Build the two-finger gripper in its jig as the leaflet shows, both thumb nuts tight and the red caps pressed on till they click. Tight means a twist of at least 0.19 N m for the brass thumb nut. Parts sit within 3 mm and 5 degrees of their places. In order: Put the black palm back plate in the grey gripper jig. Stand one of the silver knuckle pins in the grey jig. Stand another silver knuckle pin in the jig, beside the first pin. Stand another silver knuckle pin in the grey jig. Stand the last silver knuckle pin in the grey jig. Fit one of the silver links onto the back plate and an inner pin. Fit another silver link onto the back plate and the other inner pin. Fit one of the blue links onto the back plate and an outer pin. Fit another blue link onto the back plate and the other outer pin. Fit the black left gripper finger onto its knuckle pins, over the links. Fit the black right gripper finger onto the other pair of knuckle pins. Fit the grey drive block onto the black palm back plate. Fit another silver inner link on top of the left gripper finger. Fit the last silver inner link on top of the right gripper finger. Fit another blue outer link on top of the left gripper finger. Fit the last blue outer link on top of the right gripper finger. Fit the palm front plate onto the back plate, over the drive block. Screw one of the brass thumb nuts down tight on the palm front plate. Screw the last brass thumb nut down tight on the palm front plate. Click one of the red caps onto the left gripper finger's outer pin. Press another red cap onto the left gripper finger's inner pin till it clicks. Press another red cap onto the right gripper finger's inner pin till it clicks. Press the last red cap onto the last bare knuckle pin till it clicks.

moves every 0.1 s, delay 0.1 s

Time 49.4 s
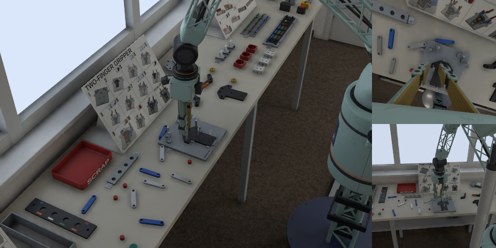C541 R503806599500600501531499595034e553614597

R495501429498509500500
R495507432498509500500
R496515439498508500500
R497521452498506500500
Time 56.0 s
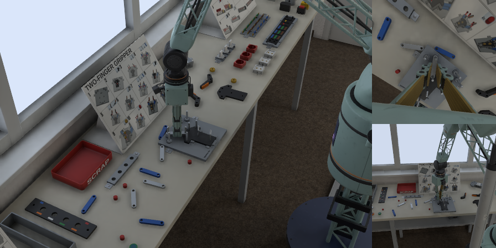C541 R495817610501600500497500600015e544625605

hold
R500500500500500500510
R500501500500500500506
hold
hold
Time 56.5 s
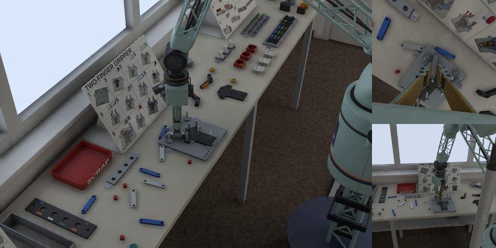C541 R495817610500600500497500600022e544626605

hold
hold
R500499500
R500495500
R500489500
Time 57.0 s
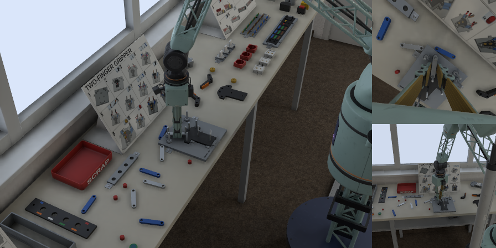C541 R495817610500600500497500600021e544626605

R500477500
R500468498
R498468492500502500500
R495477484500503500513
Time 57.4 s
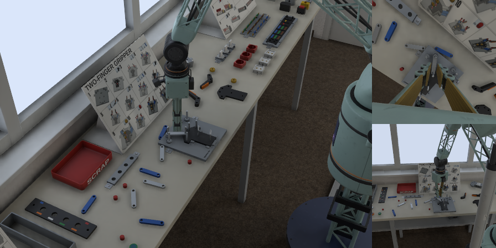C541 R495807609500600500497500600021e549619605

R490492470500505499500
R486504456500508499500
R482512444500510499500
R480513438499511500500
